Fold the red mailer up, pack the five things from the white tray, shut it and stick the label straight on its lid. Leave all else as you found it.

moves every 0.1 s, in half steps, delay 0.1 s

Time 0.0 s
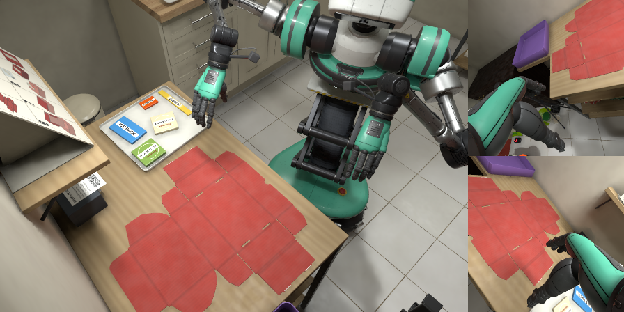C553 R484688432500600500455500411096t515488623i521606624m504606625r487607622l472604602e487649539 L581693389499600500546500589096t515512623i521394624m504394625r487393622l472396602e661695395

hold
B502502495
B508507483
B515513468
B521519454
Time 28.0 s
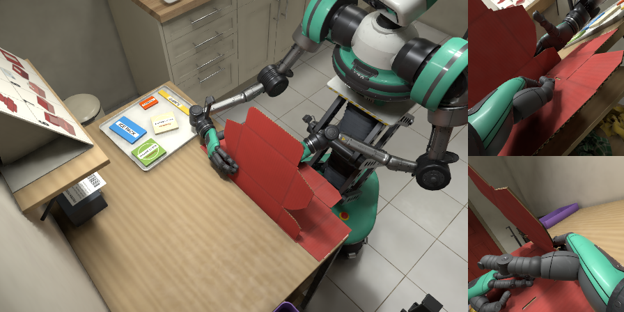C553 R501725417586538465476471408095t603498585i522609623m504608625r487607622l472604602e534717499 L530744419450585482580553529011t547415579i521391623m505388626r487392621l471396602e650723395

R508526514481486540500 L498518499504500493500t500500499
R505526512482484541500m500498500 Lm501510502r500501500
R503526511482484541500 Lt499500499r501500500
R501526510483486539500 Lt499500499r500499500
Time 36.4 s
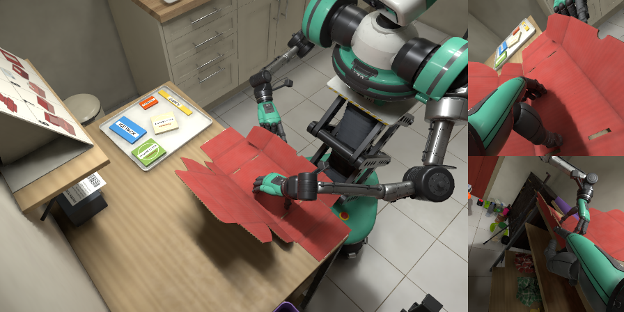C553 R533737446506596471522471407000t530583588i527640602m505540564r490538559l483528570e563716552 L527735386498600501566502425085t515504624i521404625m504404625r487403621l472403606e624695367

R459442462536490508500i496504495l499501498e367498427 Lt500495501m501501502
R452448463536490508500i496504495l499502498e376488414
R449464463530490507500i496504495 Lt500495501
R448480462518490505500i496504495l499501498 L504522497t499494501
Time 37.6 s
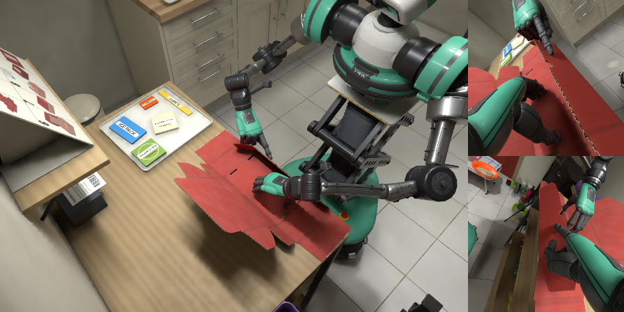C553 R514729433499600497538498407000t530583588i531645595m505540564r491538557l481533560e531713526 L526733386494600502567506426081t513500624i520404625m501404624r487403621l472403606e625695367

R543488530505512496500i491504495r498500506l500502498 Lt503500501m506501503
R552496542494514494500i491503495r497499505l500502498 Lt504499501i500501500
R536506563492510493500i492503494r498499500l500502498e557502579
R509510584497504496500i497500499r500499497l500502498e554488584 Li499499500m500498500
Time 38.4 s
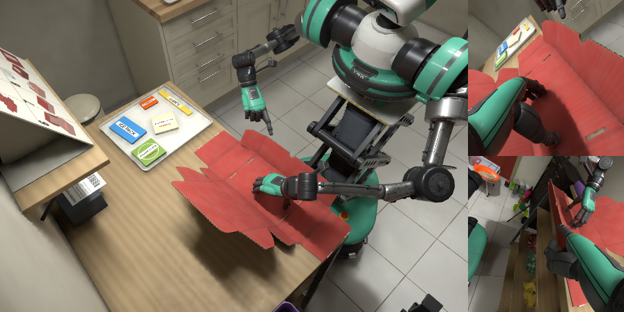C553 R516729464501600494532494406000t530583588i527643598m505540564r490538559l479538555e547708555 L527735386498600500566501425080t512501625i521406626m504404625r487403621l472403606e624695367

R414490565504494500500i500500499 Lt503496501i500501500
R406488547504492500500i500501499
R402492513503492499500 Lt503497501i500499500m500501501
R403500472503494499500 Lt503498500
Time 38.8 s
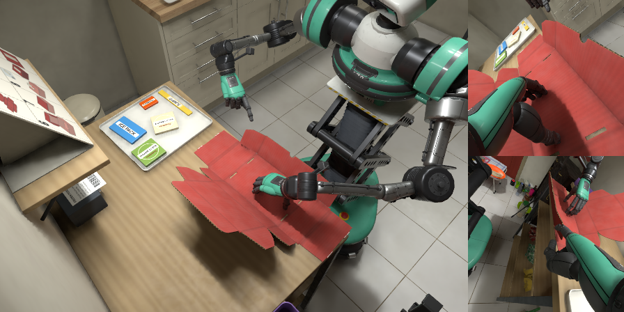C553 R497727474501600496537496407000t530583588i527643597m505540564r490538559l479538555e538703554 L526735386498600500566501425080t512501625i521406626m504404625r487403621l472403606e624695367

R405504444502494501500e421484432
R408504434502494501500e428492415 Lt503497500
R410506431e435492406 Lt503497501
R410508431501496503500e443488400 Lt503498501
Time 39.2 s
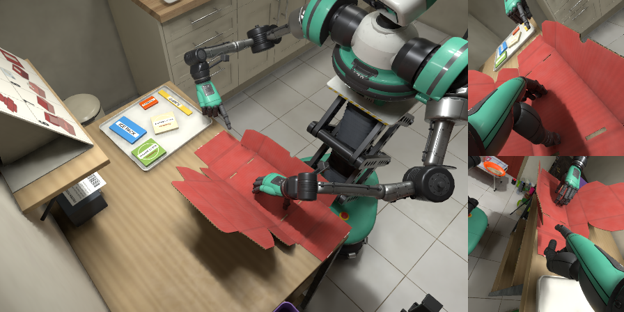C553 R479727464502600498541497409000t530583588i527643597m505540564r490538559l479538555e525700542 L526735386498600500566502425081t512501624i521405626m504404625r487403621l472403606e624695367

R428506445499494502500 Lt503499501
R458504464499496502500
R481502481
hold
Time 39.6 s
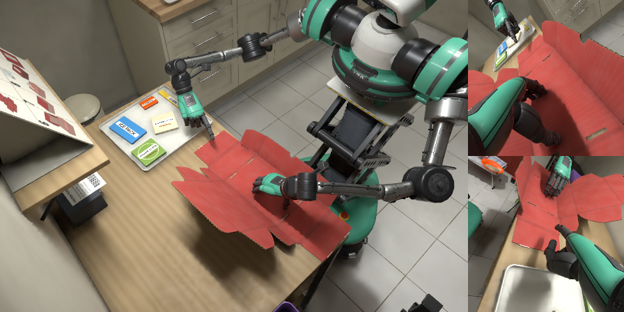C553 R466728454502600499543498410000t530583588i527643597m505540564r490538559l479538555e515697525 L526735386498600500566502425081t512502624i521405626m504405625r487403621l472403606e624695367

Lt503497500
Li500501500
hold
hold
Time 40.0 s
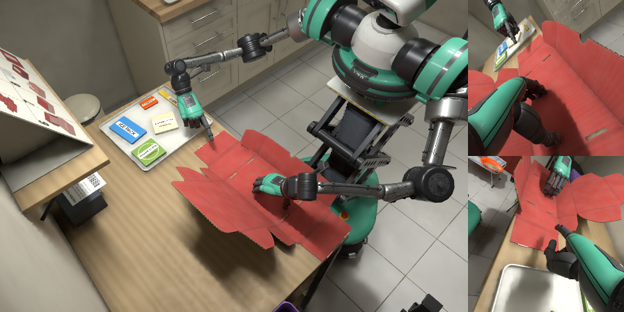C553 R465728454501600498543498410000t530583588i527643597m505540564r490538559l479538555e515697524 L526735386498600501566502425081t512502624i521406626m504405625r487403621l472403606e624695367

L508522502501502498500t503499501i500499500
L511522504501504498500
L512522507502506496500m501500500
L514522508502508496500
L512522507
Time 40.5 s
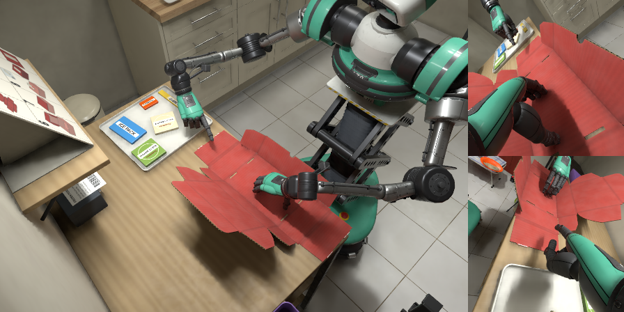C553 R465728454501600498543498410000t530583588i527643597m505540564r490538559l479538555e515697524 L527735386498600500564502423081t511502624i521405626m502405625r487403621l472403606e624695367

L511522504504504497500
hold
Lt506498501
Lt507497501
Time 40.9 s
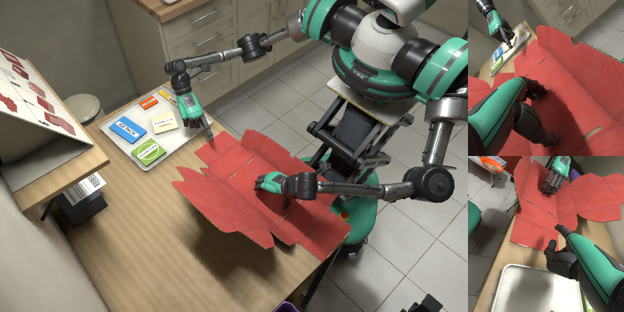C553 R465728454501600498543498410000t530583588i527643597m505540564r490538559l479538555e515697524 L528735387498600500561502421082t508502624i520405626m503404625r487403621l472403606e624695367

hold
Li500501500
hold
R495502493 Lt507498501
R473514462500498500500
R449526431500496500500 Li501500500
R447526426500494500500 Lt507499501
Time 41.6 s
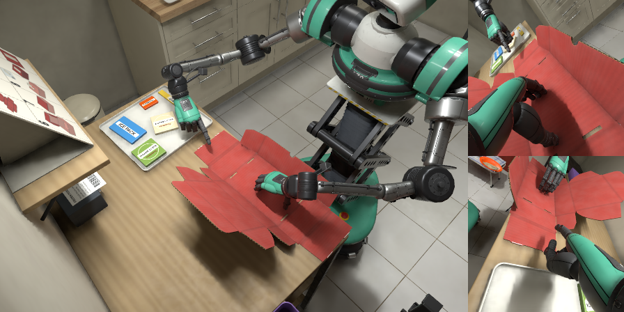C553 R459731446501600498545498411000t530583588i527643597m505540564r490538559l479538555e512694513 L528735387498600500561502421082t508502624i520405626m503404625r487403621l472403606e624695367

R456522435
R462520440499496502500
R488522430501496503500
R516522420501496503500
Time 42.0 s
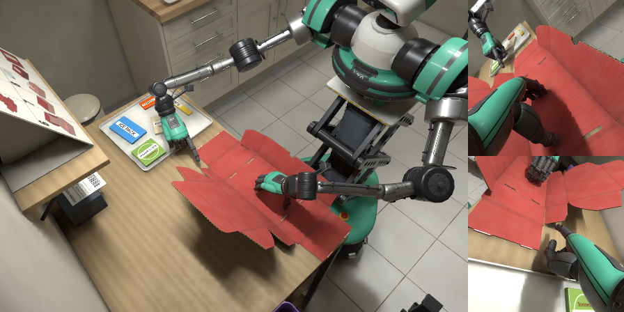C553 R452736432502600498548498412000t530583588i527643597m505540564r490538559l479538555e509683492 L528735387498600500561502421082t508502624i521405626m503404625r487403621l472403606e624695367

R530512448501500503500
R533494490501504503500
R534488516502508501500i500501499
R540482519504510502500
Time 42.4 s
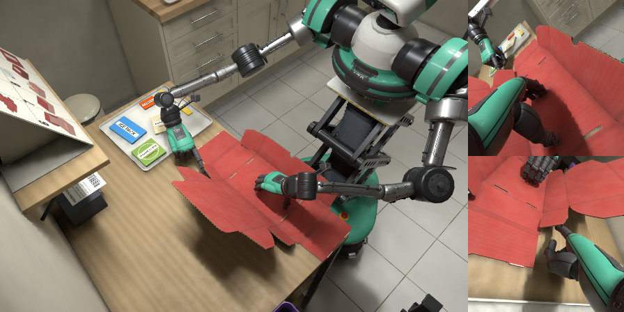C553 R460736427500600499545499411000t530583588i526643597m505540564r490538559l479538555e511691497 L528735387498600500561502421082t508502624i521405626m503404625r487403621l472403606e624695367

R550474521505516503500i501501498
R560466519505522503500i502502497
R568466510504526500500i503502497
R571470495504526500500i503501498
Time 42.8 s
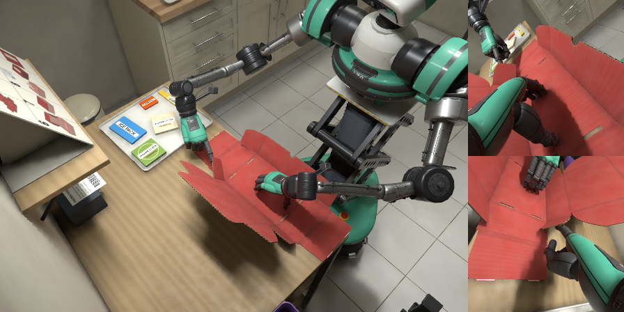C553 R473729431499600503531503405000t530583588i527644595m505540564r490538559l479538555e516701512 L528735387498600501561502421082t508502624i521405626m503405625r487403621l472403606e624695367

R569478483506526501500i503500500
R567486473507526499500i502500501
R561494463505526498500i500499502
R552502460504524500500i499499502
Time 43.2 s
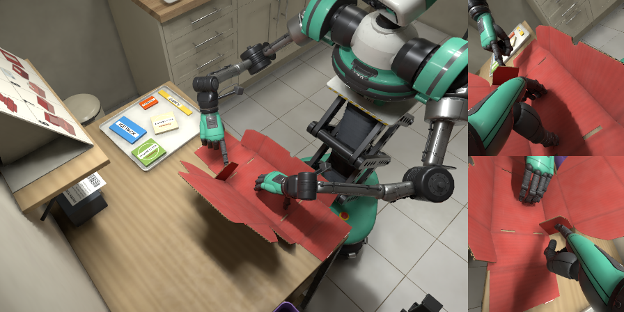C553 R487726427499600507510507401000t530583588i528643597m505540564r490538559l479538555e520705515 L528735387498600501561502421082t508502624i521405626m503404625r487403621l472403606e624695367

R535506465504518500500i498500500
R517502482504512500500i498503496
R493484517i498504495
R470476547i499504495
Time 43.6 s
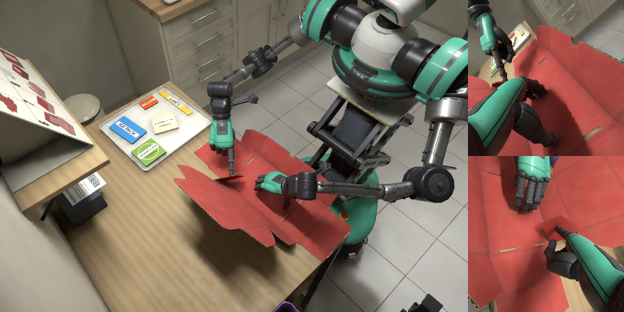C553 R492726423500600510500510400000t530583588i525643598m505540564r490538559l479538555e521706513 L528735387498600501561502421082t508502624i521405626m503404625r487403621l472403606e624695367

R441486561i502504495
R433500568499494497500i503503495
R455514578496480498500i502500499
R480522587494468499500
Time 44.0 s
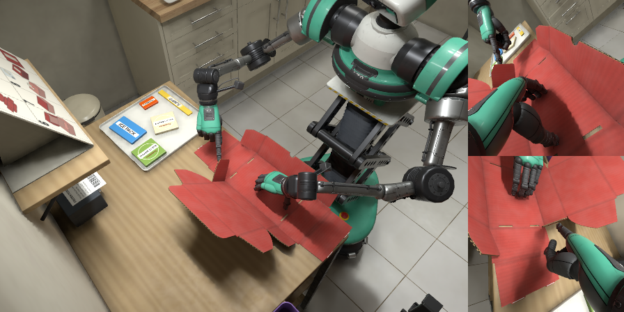C553 R481724437500600509504509400000t530583588i527647593m505540564r490538559l479538555e519703521 L528735387498600500561502421082t508502624i521405626m503404625r487403621l472403606e624695367

R492524587495464497500
R499524581495462497500
R512528575495462497500
R525530566493462496500i500503496
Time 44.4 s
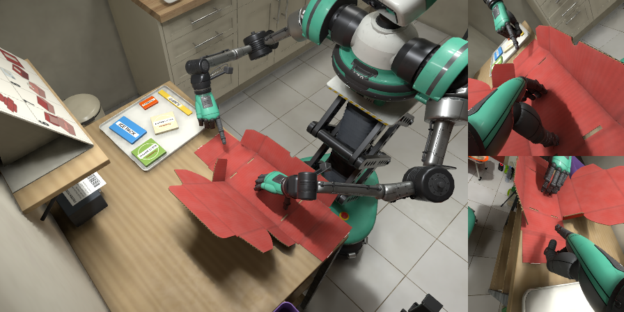C553 R480729456499600504531504405000t530583588i527644596m505540564r490538559l479538555e522702534 L528735387498600500561502421082t508502624i521405626m503404625r487403621l472403606e624695367

R536532556493462496500
R537530545495466497500i500502497
R528522531498476499500i500501499
R516512516499486497500
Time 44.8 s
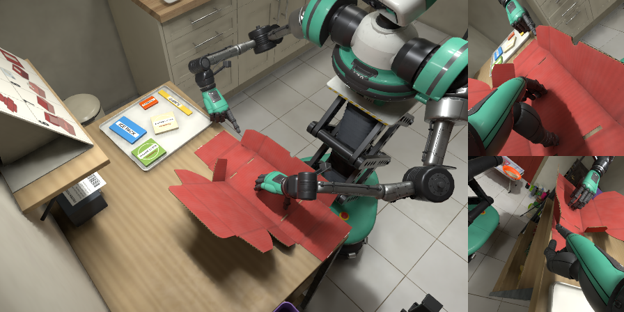C553 R487736467500600498555499416000t530583588i527645595m505540564r490538559l479538555e527702543 L528735387498600500561502421082t508502624i521405626m503404625r487403621l472403606e624695367

R506506506501494498500
hold
hold
hold
Ri500499501
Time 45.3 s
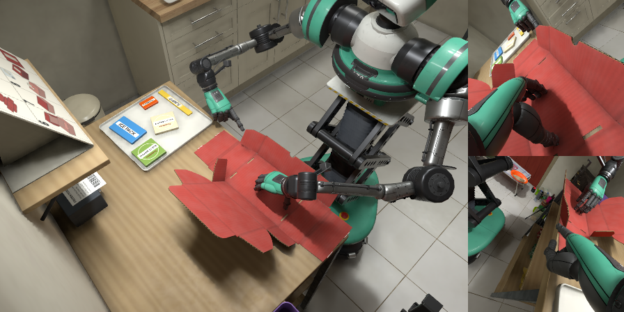C553 R488737469501600499558498419000t530583588i527646594m505540564r490538559l479538555e528702545 L528735387498600500561502421082t508502624i521405626m503404625r487403621l472403606e624695367

hold
R501498498i500499501
Ri500498502
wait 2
R525506463
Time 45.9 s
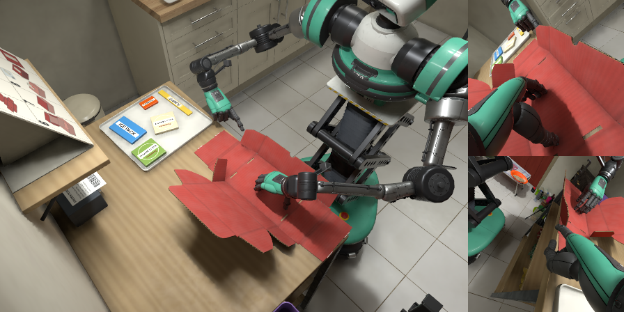C553 R489737469501600499558498419000t530583588i527644597m505540564r490538559l479538555e528702545 L528735387498600500561502421082t508502624i521405626m503404625r487403621l472403606e624695367

R543506430
R515488426502498501500
R477468437505496503500
R472464444505496503500
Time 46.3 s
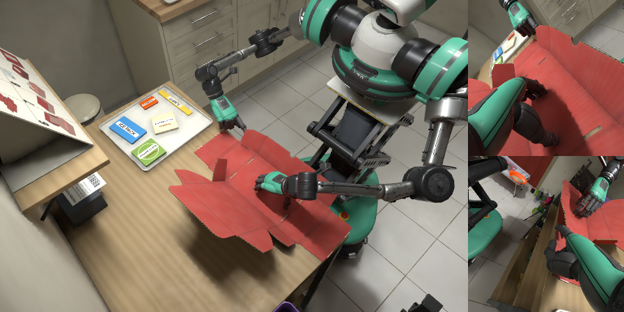C553 R493736458500600499559499419000t530583588i527643597m505540564r490538559l479538555e526704539 L528735387498600500561502421082t508502624i521405626m503404625r487403621l472403606e624695367

R488468443504498505500
R505476441504498505500i498502499
R515482442503498504500i497502498
R529488447504498502500i496502497
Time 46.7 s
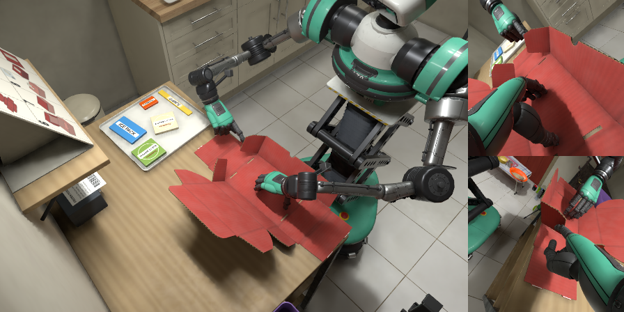C553 R490729446497600504561505421000t530583588i528643598m505540564r490538559l479538555e520702526 L528735387498600500561502421082t508502624i521405626m503404625r487403621l472403606e624695367

R539494453505498503500i497502497
R545502463504498505500i499502497
R547506476504498505500i502502498
R529494488i505500500
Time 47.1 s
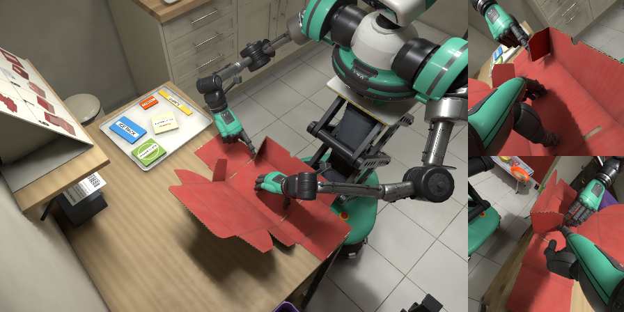C553 R498728436495600507562509422000t530583588i524644595m505540564r490538559l479538555e519703519 L528735387498600501561502421082t508502624i521405626m503404625r487403621l472403606e624695367

R506476494500498500500i508498502
R483450493i507497504
R472434489i504497504
R472436485i499498503
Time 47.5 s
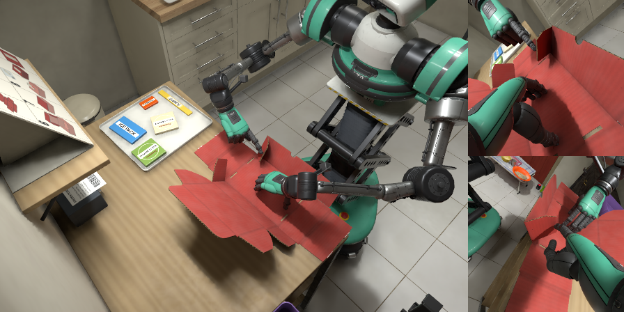C553 R500723434493599508563510423000t530583588i531643597m505540564r490538559l479538555e518702517 L528735387498600500561502421082t508502624i521405626m503404625r487403621l472403606e624695367

R476450482i496501500e473460478
R485470485i495503496e479468493
Ri497504495
hold
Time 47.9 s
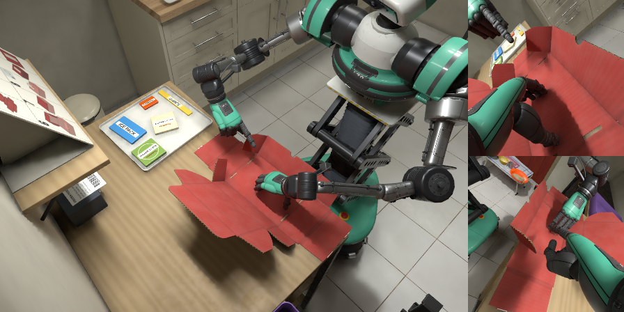C553 R495711431493599508563510423000t530583588i528642599m505540564r490538559l479538555e512695512 L528735387498600500561502421082t508502624i521405626m503404625r487403621l472403606e624695367

Ri500504495
R498498499t498485517i498486514m500498517r500496515l502496512 L508514502t507494501i500502500m501502501r500507500l500506503
R498486499t489441537i494449529m499524554r499518552l500505539 L515476506t507484501i499507501m501504501
R498472499t489430533i495453526m499545556r497552559l495531552e490482501 L526434507t507472500i499513501m501508501
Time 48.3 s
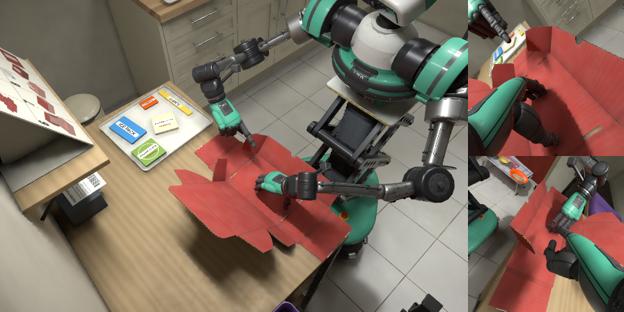C553 R495711431493599508563510423000t530581592i527642599m505538568r490536562l479536557e512695512 L528735387498600500561502421082t509502624i521405626m503404625r487405621l472404607e625695367

R503464499t489440518i497474511m499555537r498558540l496564535e485472503 L542416482502494501500t503468497i499516500m500509500r500503500l500502501
R506468494t493463503i499493502m500529510r499541511l495553511e489476496 L562436454500488500500t502475495i500516498m500511499
R520486468496500498500t496481499m500517501r500517501l496526498 L570466434500486500500t499519500i501494499m500500499
R534502439496498495500r500506500l499507497 L573486421501486498500m500497500
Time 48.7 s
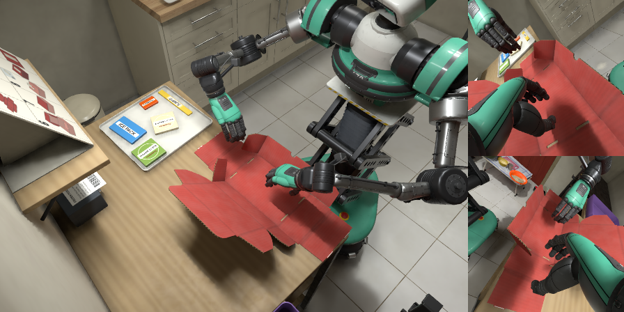C553 R495704430493599508563510423074t516504626i521597625m504589625r488593622l473593608e510691510 L539720381498600501566502425030t517466622i520425625m504417625r487411621l472409609e637690361

R538512425496498495500t499496499 L572500414501486498500
R538512425496498495500 L570504413501486498500
R539510428495498497500t500499500l500499501 L567512414501486498500m500499500
R540512431495498497500 L565518415500486500500
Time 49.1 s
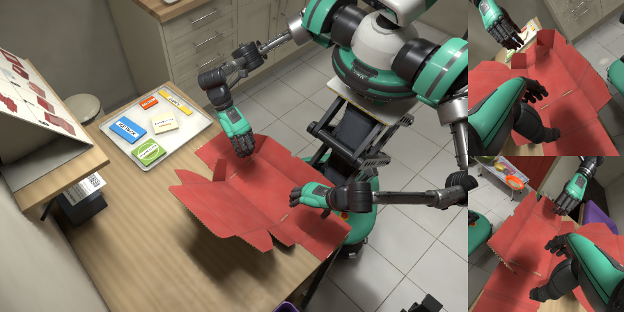C553 R503706416497600505564506424083t515498624i521596626m504596625r488596622l472596606e511692501 L552720365498600501572502431067t515494624i521412626m504412625r487411621l472409609e650687359

R536524433495498497500l500500501 L561524413500486500500e550480500
R530540441495498497500l500501499 L560526410498486499500
R518562462493498496500 L559526412498486499500
R507578483494498494500 L557526417500486500500
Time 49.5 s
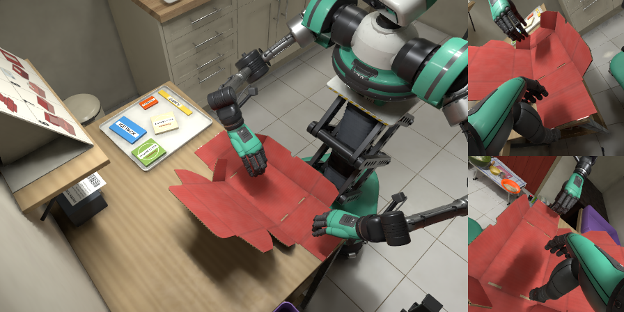C553 R511711401499600502566502425084t515498624i521596626m504596625r488596622l473595607e515693490 L566725345498600501580502439068t515495624i521412626m504412625r487411621l472409609e661683359

R499584493 L545520434500488500500
R498580495 L532514454498492499500
R499562497 L518508476
R500542500
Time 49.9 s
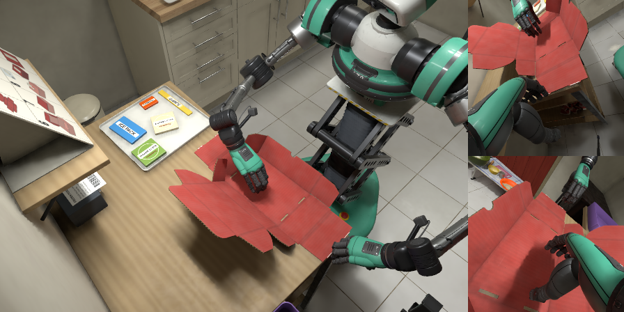C553 R511729398502600499567498425084t515498624i521596626m504596625r488596622l473593608e519699491 L576729330498600501584502447068t515495624i521412626m504412625r487411621l472409609e665682360

R499526502
R501518503
R501514503
Rm500500501
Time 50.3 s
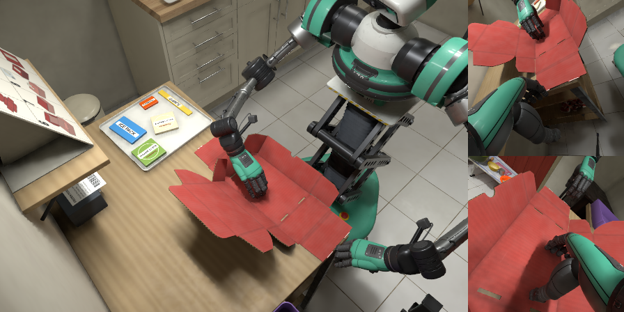C553 R511734398501600499566499425084t515497624i521596626m504596625r488596622l473593608e520701491 L577730329498600501585502447068t515495624i521412626m504412625r487411621l472409609e665682360

hold
hold
hold
Rt500502501 Le495514504
Le488534509
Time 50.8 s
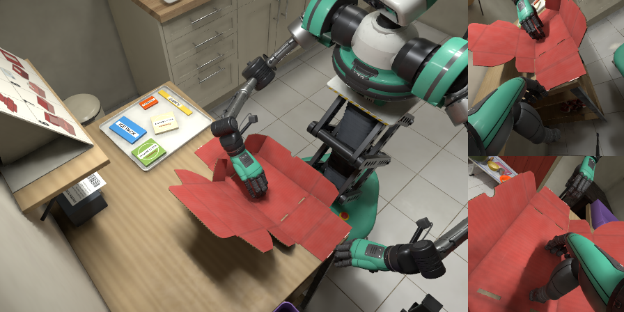C553 R512734397501600498566498425084t515497624i521596626m504596625r488596622l473593608e520701491 L577730329498600501585502447068t515495624i521412626m504412625r487411621l472409609e665682360

L498500499e483544514
Rt500502500m500501501 Le479546518
Rt500501500m500500501 Le473546520
Rt500505500i500498500m500499500 Le471548520
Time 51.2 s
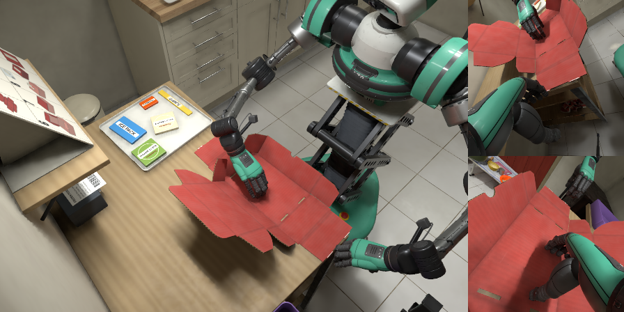C553 R511734397501600498566498425084t515497625i521596626m504596625r488596622l473593608e520701491 L577730329498600501585502447068t515495624i521412625m504412625r487411621l472409609e662691363

Rt500506501i500497500m500498500 Le465548522
Le463542521
Rt500504500i500499500m500499500
Rt500503500i500501500
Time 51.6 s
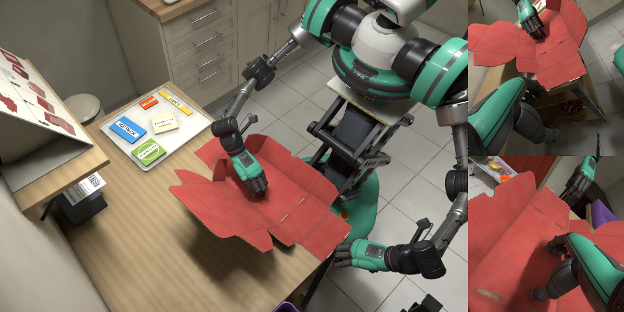C553 R511734397501600499566498425082t515497625i521593626m504596625r488596622l473593608e520701491 L577730329498600501585502447068t515495624i521412625m504412625r487411621l472409609e655701368

Rt500502500
Ri500502500m500499501
hold
Lt513491500i500495500m500510500r500510500l497497499
Lt513479501i500487498m499507502r499509501l496507502
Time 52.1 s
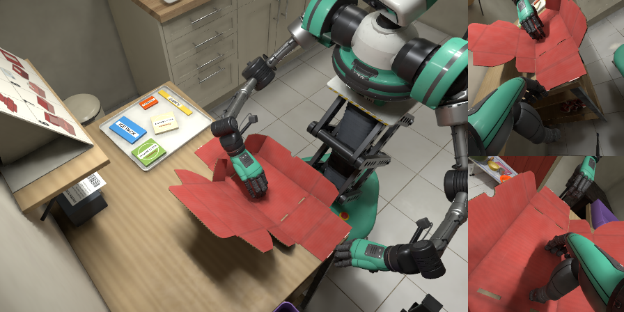C553 R511734397501600498566498425084t515497624i521595626m504596625r488596622l473593608e520701491 L577730329498600501585502447068t515495624i521412626m504412625r487412621l472409609e655701368

Lt509478500i501487498m499513498r498513499l498512503
Lt503471494i502487497m500513497r499513498l498512503
Rt500502501 Lt502470489i502487496m501512496r500512497l500512502
Lt502471487i502487496m501512496r501512497l501512501
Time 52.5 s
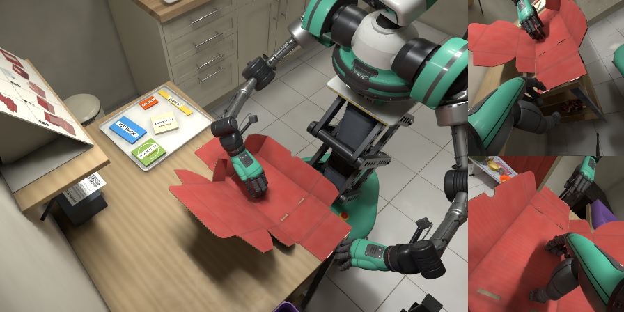C553 R511734397501600498566498425084t515497624i521595626m504596625r488596622l473593608e520701491 L577730329498600501585502447037t527464622i523395623m504429623r486429620l469423612e655701368

Lt502474483i501488495m501511495r501511496l502512500
Rt500502500 Lt501477481i501488494m501511495r501511495l503511499
Rt500504500i500499500 Lt501481482i501490494m500511494r502511495l504511499
Lt501486487i501490494m500510494r502510494l504510498
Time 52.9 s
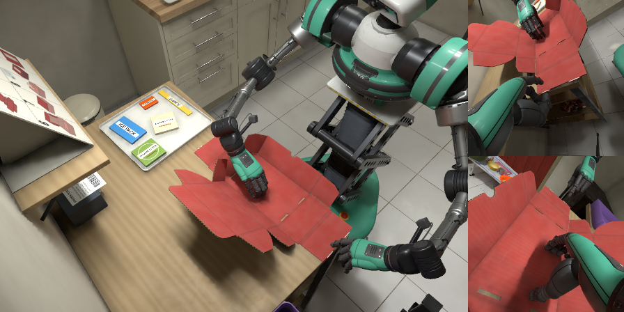C553 R512734397501600498566498425084t515497624i521595626m504596625r488596622l473593608e520701491 L577730329498600501585502447005t529431601i524379616m505443617r487443615l472439612e655701368

Lt501489489i501491494m500510493r501510494l504510497
Rt500503501 Lt500493494i501493494m500509492r501509493l504510497
Ri500501500 Lt499497496m500509492r501509493l503510496
Rt500502500 L488506493t502499498i500496496m500508492r501508492l505507497
